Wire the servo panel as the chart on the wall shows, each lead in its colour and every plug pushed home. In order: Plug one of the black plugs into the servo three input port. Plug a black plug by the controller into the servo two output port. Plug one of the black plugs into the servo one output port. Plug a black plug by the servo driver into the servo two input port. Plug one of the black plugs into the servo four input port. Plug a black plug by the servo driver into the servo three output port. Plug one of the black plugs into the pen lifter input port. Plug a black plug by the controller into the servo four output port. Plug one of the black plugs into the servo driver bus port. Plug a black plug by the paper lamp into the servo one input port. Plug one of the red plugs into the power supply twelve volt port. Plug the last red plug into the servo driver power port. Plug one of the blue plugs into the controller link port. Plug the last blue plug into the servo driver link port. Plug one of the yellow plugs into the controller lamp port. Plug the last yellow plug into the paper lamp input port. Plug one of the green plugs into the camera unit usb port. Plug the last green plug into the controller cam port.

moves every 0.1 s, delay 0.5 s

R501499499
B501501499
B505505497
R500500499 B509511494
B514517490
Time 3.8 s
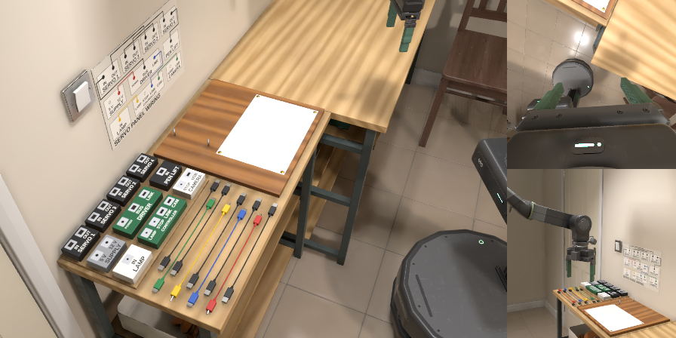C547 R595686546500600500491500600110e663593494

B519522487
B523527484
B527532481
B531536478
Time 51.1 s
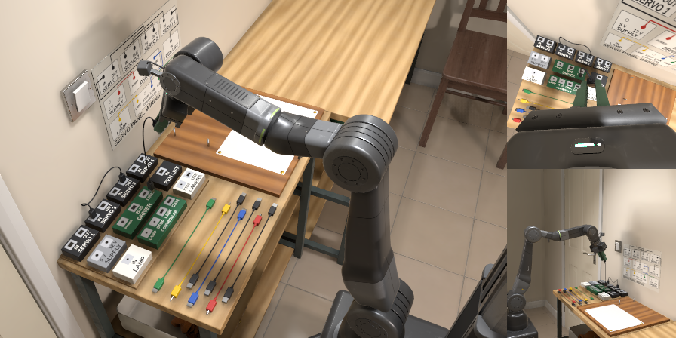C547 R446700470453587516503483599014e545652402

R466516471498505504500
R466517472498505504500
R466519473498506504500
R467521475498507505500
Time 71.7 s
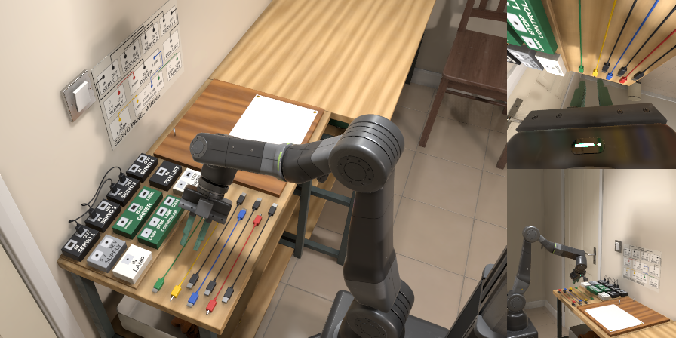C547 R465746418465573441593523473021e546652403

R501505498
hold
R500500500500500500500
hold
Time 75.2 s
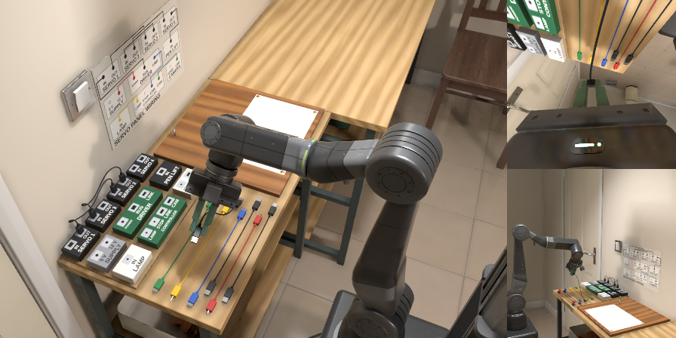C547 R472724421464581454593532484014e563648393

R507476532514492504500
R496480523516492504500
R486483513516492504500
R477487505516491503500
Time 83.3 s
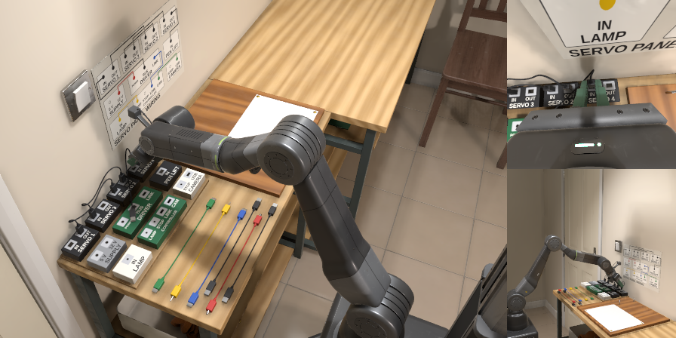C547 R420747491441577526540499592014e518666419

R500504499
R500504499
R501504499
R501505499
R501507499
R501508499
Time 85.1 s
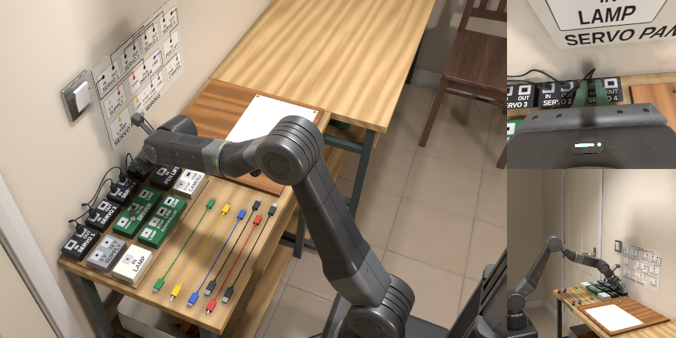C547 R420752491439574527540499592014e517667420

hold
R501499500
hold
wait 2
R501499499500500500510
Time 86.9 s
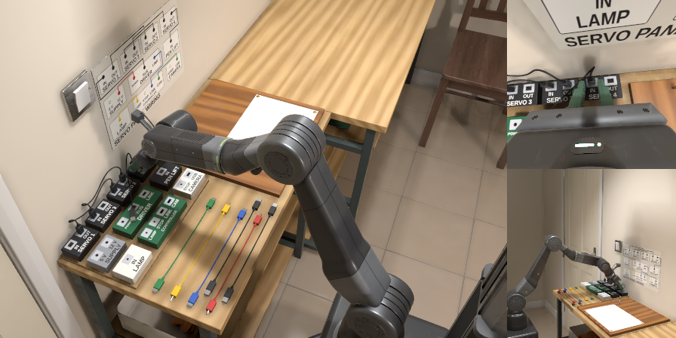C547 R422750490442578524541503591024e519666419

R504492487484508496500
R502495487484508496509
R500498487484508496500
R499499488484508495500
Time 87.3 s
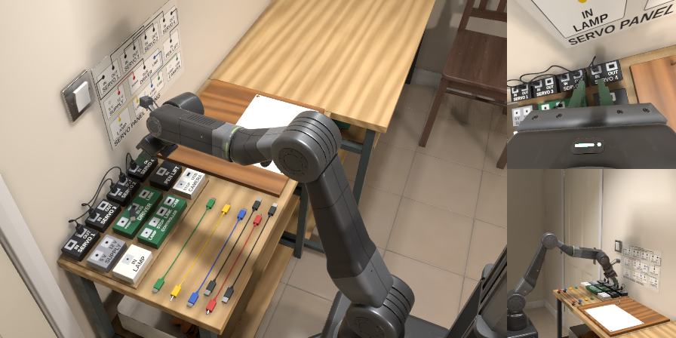C547 R429740485446583512550521584024e525662417

R499498488484508495500
R499498487485508494500
R499499487485508494500
R499499487485508493500
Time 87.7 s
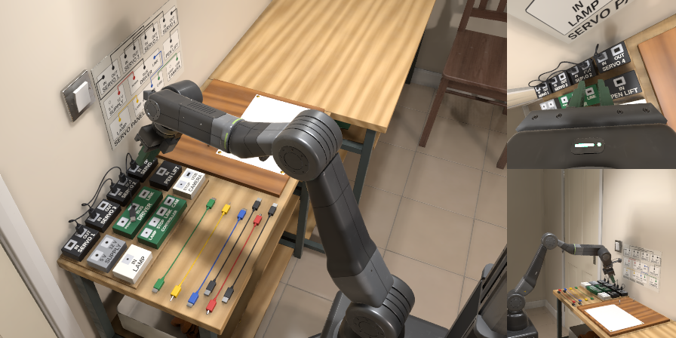C547 R430737479452587496563538568024e524663419

R499499488485508493500
R499499488485508493500
R499499488486508492500
R499499488486508492500
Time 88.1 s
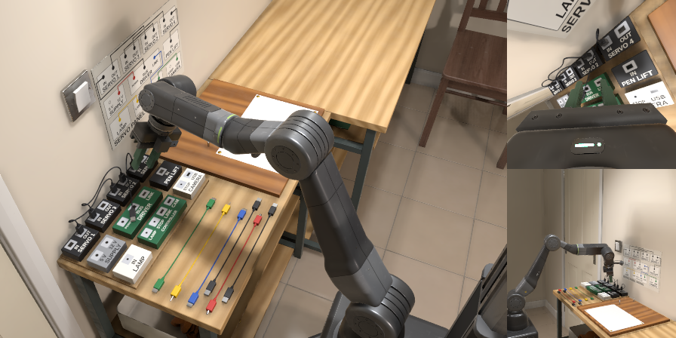C547 R430737475457588483572546552033e522665421

R498499487486508492500
R499499487486508491500
R499499487486508490500
R499500488486507490500
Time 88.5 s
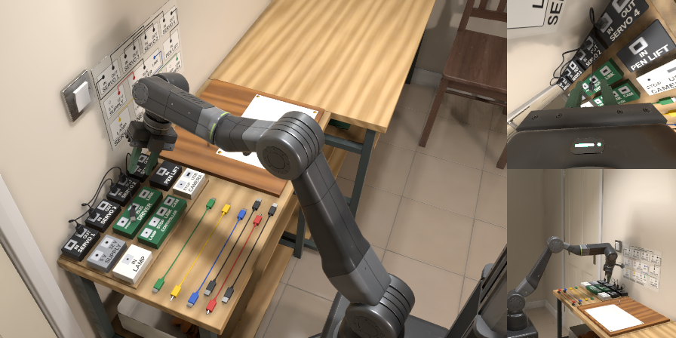C547 R429737469463587466584547529033e517670425

R499502488487507490500
R499504488487507490500
R498505488487507489500
R498508489487507489500
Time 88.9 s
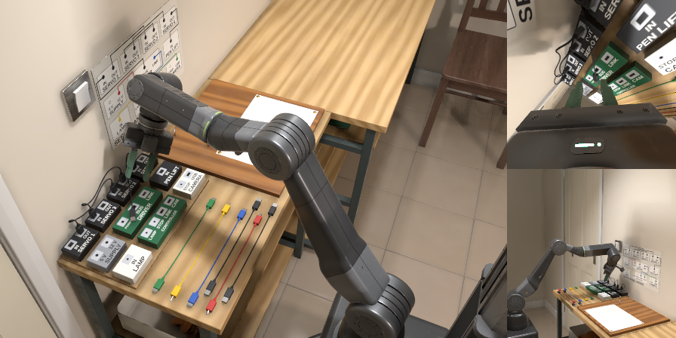C547 R428736464470583453592539509033e513674428

R499511489487506489500
R500513490488506489500
R499514492491505491500
R499513494493503493500
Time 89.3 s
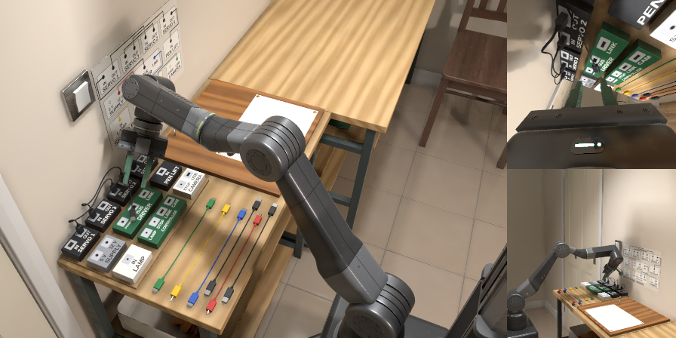C547 R427738459476576440597525493033e509679431

R500508496496502496500
hold
R502499499500500500500
R501499499
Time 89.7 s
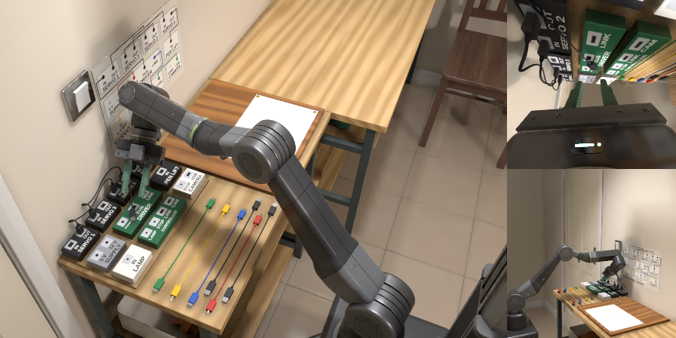C547 R426743455482568429598506481033e505684435

hold
R500505497499501501500
R499512493497502502500
R499515492497502502500
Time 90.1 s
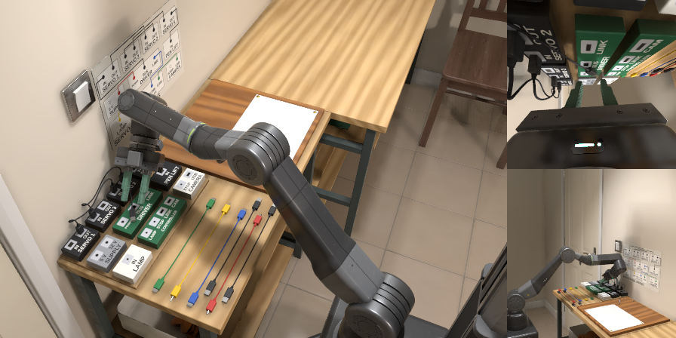C547 R426746453483565426598500478033e504685435

R499514493498501501500
R499509495499500501500
R500504497
hold
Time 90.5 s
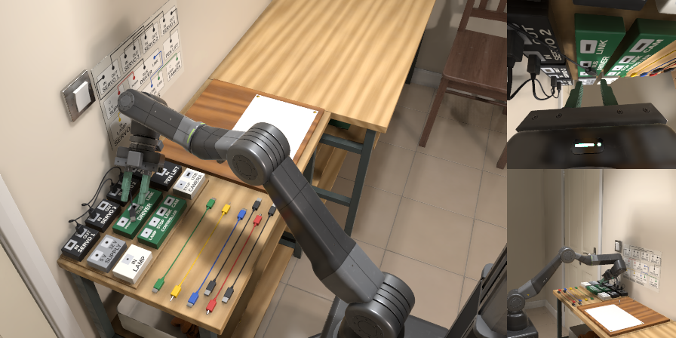C547 R426748453483564425597500477033e504685436

R501499499500500500467
hold
hold
hold
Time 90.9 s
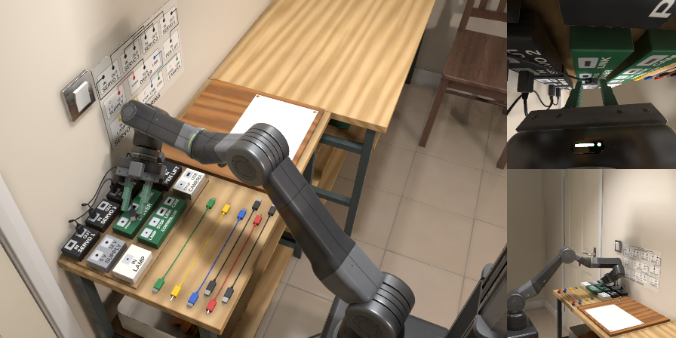C547 R425753450481561423597501476033e503686436

hold
hold
hold
hold
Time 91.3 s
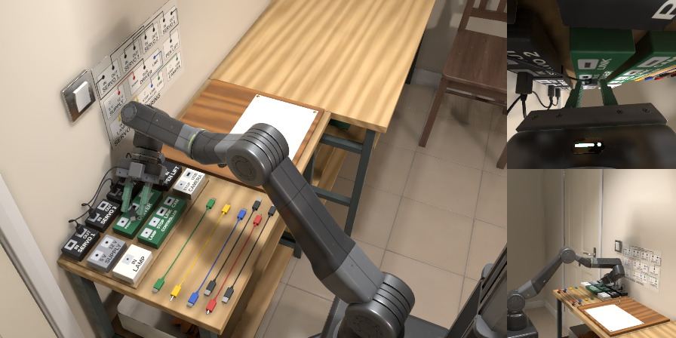C547 R425753450480561423597501476019e503686436

R501494500503499502500
R501489500506498505500
R500484499509496509500
R499484498511495510500
R498486499513494511500
R497488500513494511500
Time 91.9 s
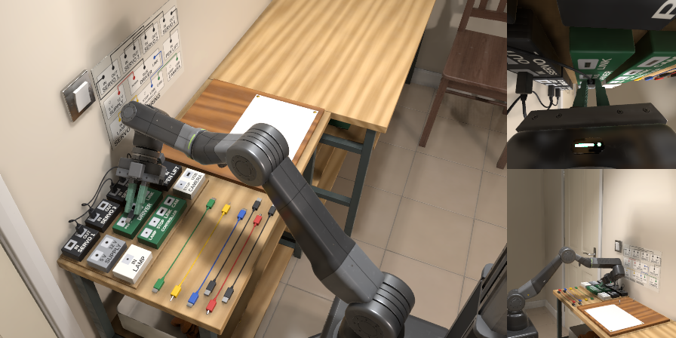C547 R425753450480561423597502476014e503686436

R497491500513493511500
R496493500514493511500
R495495500514493510500
R495496501514493510500
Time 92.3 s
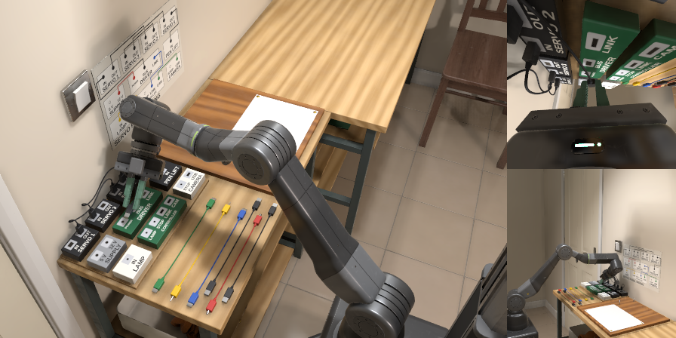C547 R425747450477569431597517484014e506681432

R495498501514493509500
R495498500515492509500
R495499501515492509500
R495499501515492508500
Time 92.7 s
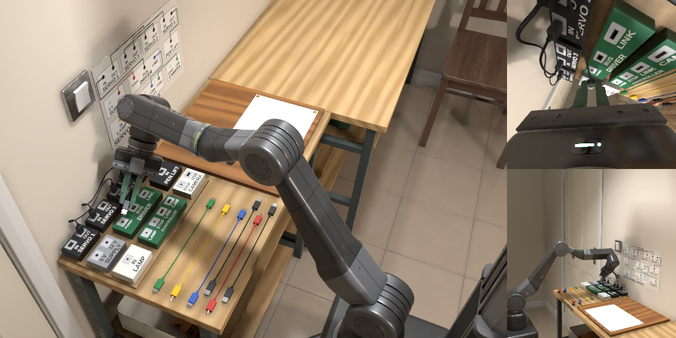C547 R423744450471577443594534499014e510675426

R495498501515492508500
R495498501515492508500
R495498501515492507500
R494499502515492506500
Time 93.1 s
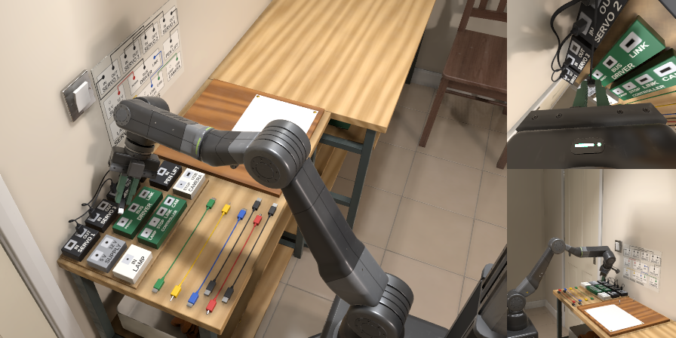C547 R420743451465584459586546521014e513670420

R494499502515491506500
R495498502515491506500
R495498503516492505500
R494498503516492505500
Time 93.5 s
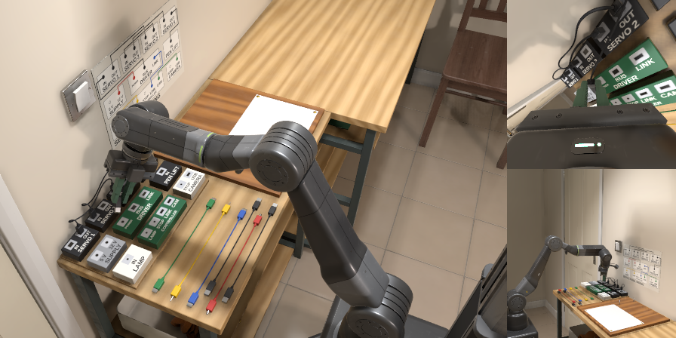C547 R418743452460588473577548541014e515667415

R494498502516492505500
R494499503516492504500
R494500503516492503500
R493501504516492503500
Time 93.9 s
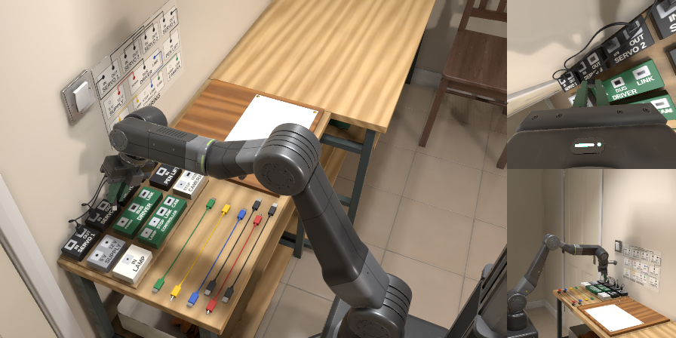C547 R415742453455589488567542561014e517665411

R493502504517492503500
R493504505517492502500
R492506505516492502500
R492507505515493502500
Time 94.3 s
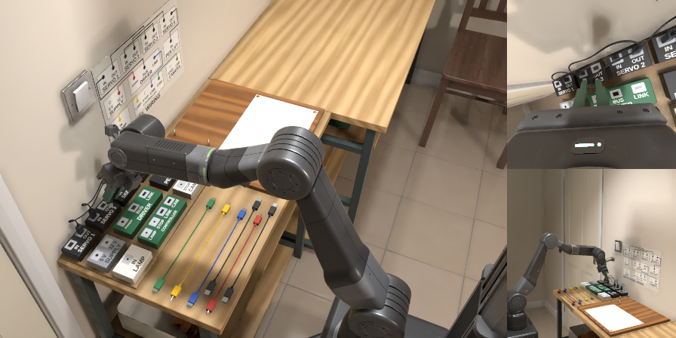C547 R412742455451587503556529578014e517664408

R493507504512495501500
R495506503509496501500
R497503502
hold
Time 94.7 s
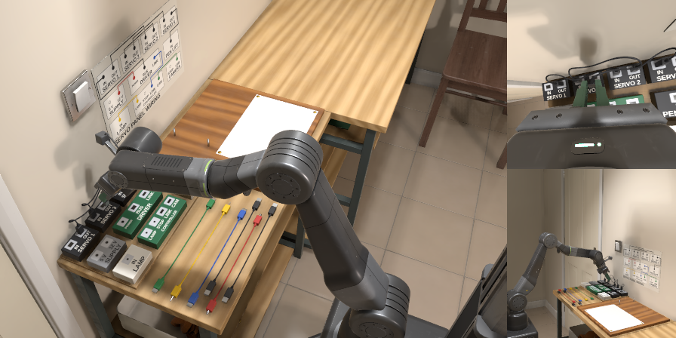C547 R409744456448584516546512588014e517664406

R501499500500500500500
hold
hold
hold
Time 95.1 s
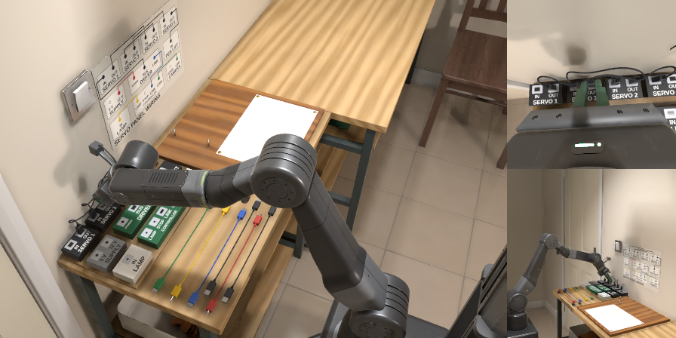C547 R406747458445580525540498592014e514665404

R501501500
R501502500
R501504500
R501504500
R501505500
R501505499
R501507500
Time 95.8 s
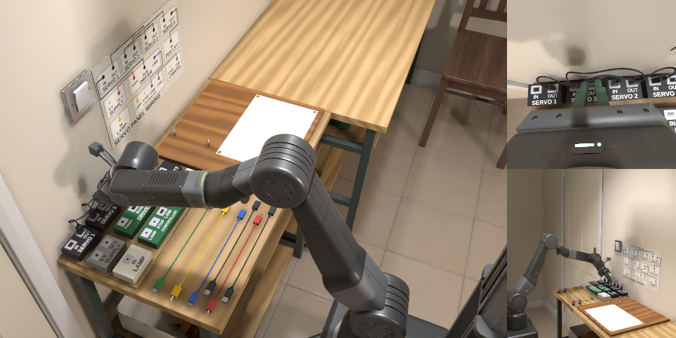C547 R406747458445579525539498592014e514665404

R501508500
R501508500
R501510500
R501511500
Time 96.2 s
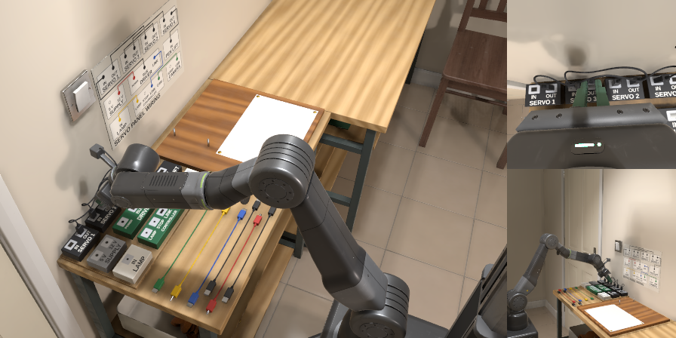C547 R406749458444579525539498592014e514666405

R501513500
R501512500
R501514500
R501517500
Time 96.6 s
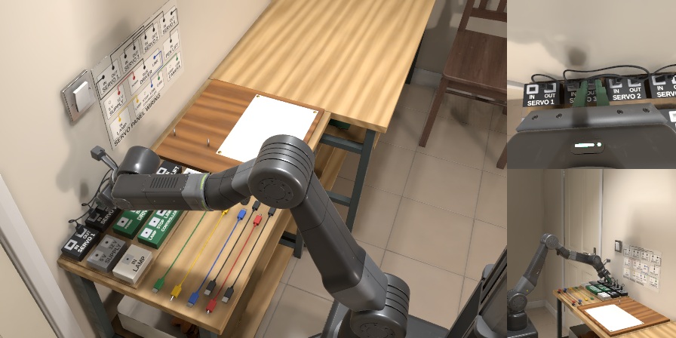C547 R406750458444579525539498592014e513666405

R500501500500500500500
R500501500499500498500
hold
hold
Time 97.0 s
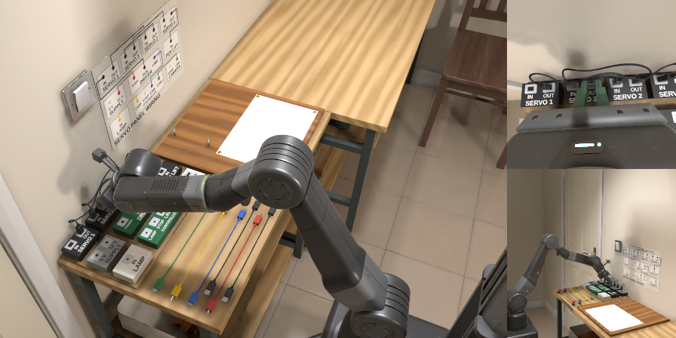C547 R406751458443578526539499592014e513666405

hold
hold
R501499500
hold
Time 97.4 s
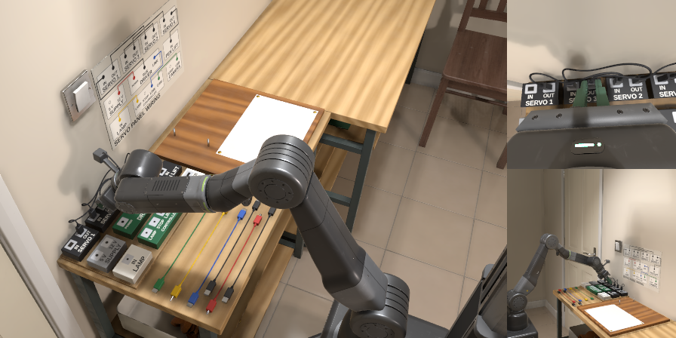C547 R406751458443578526539499592014e513666405

hold
hold
hold
R501499500500500500510
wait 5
R504496498499501499500
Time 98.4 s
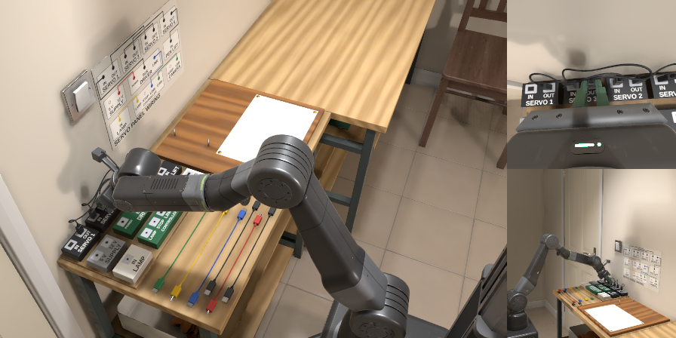C547 R406751458443579525539499592014e513666405

R509489495497502499500
R516478493494503499500
R523468491491505500500
R526466488487506500500
R526471486485508500500
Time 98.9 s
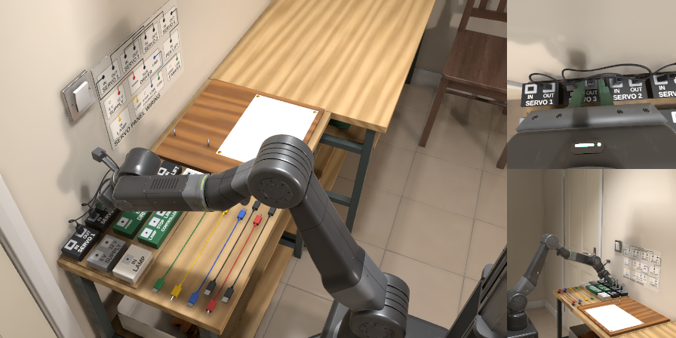C547 R406751458444579525540499592024e513666405

R525480486484509499500
R526490486484509499500
R525496485484509499500
R525500483484509498500
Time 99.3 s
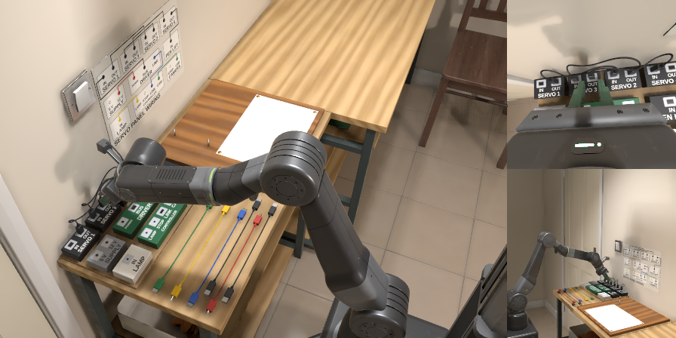C547 R412743456445581521544506590024e520661403

R525502483484509497497
R525503484484509497500
R525503483484509497500
R525504483484510497500
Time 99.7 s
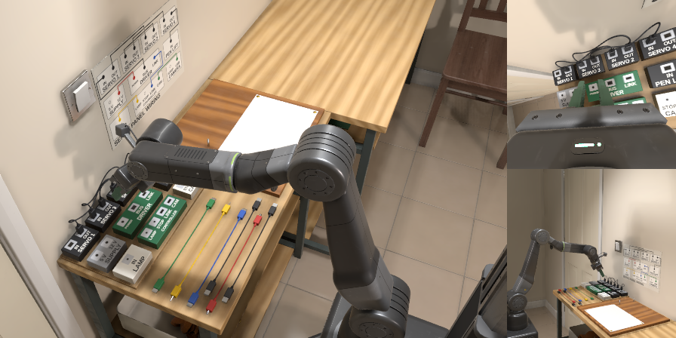C547 R423734450447585509555525580024e531656401

R525505483484510496500
R525504484485509496500
R525504483485509495500
R525504483485509495500
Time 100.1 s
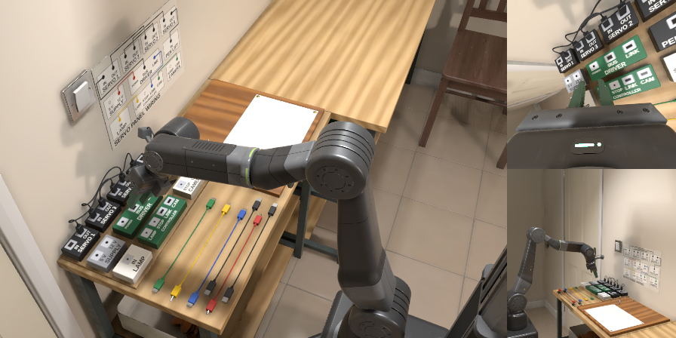C547 R434735442451587494567542561024e540653400

R524504484485509495500
R524504484485509494500
R524505484485509493500
R523505484485509493500
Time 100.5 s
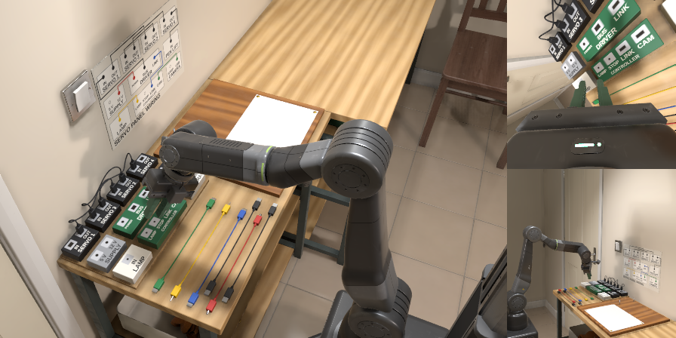C547 R443737435453586483576550542021e544652399

R523504484485508493500
R523504484485508493500
R523505485486509492500
R522506484486508491500
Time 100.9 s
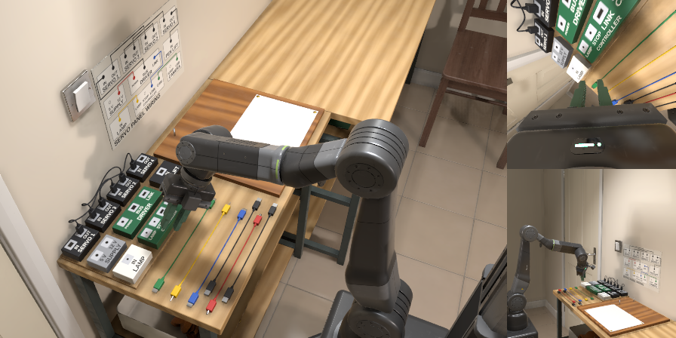C547 R455739427457584468585550517021e551650398

R521506485486508491500
R519507486486508491500
R518510486486508491500
R516512486486507490500
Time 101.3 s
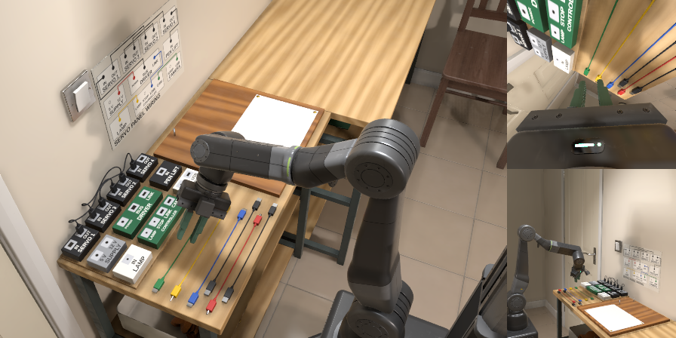C547 R463741421460581457590544497021e553650397

R513514487487507490500
R509516489487507490500
R506516491489506492500
R503514494492504493500
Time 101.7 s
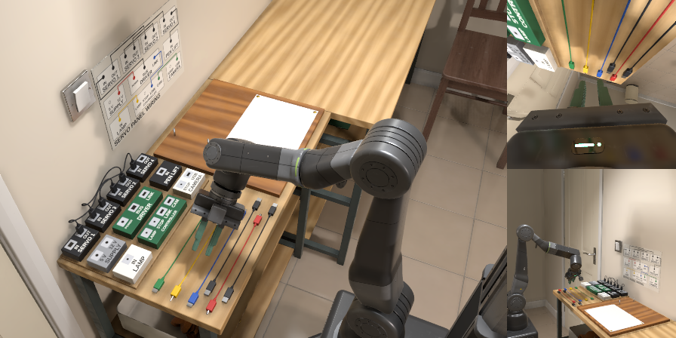C547 R472744415463575445593529478021e555649397

R501509496495502496500
R500504498
hold
R500500500500500500500
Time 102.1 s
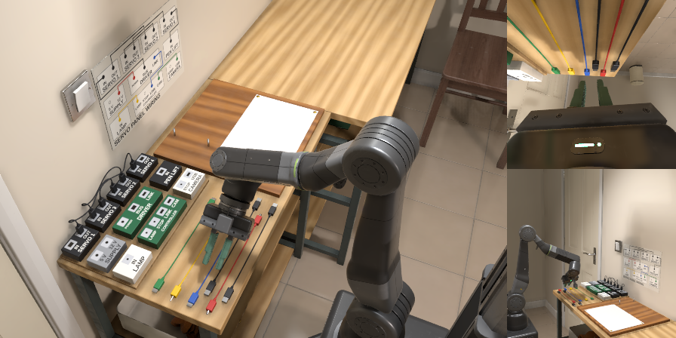C547 R478750409467568435593510463021e552650400

hold
R500504498
R498511494
R497516492
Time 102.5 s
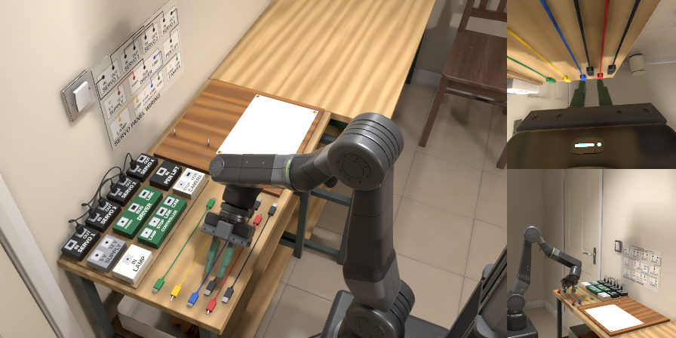C547 R478754407469564430591500459021e547651403

R498516493
R499511495
R499505497
R500501499
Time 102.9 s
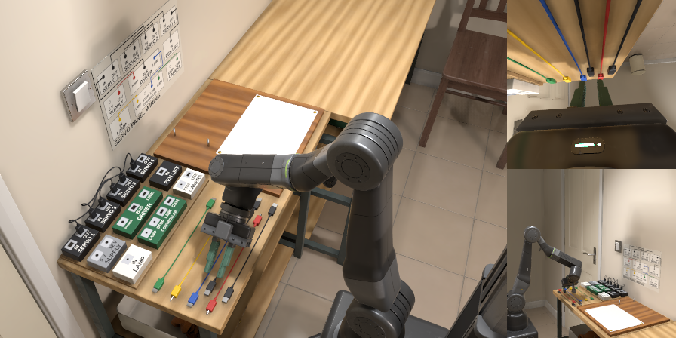C547 R478756407469564430591500459021e546652404

R500500500500500500479
hold
hold
hold
